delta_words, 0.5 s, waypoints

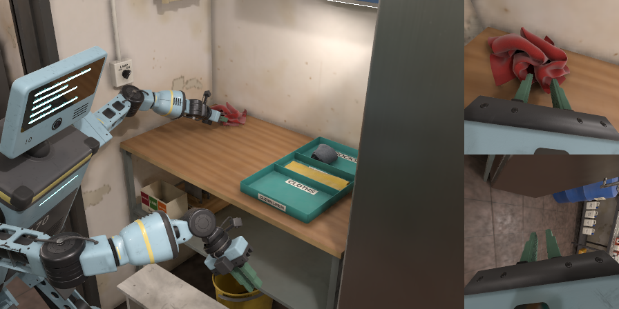R 53 858 925, 63 75 -21, 70 -66 -27, 17. L -49 934 2093, 54 51 67, 78 0 -63, 36. Base. Camera 969, 0 47 88, 100 0 0

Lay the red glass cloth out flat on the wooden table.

R right 0 L right 10 down 13 away 9 tipaway 0 open 1 B500500500
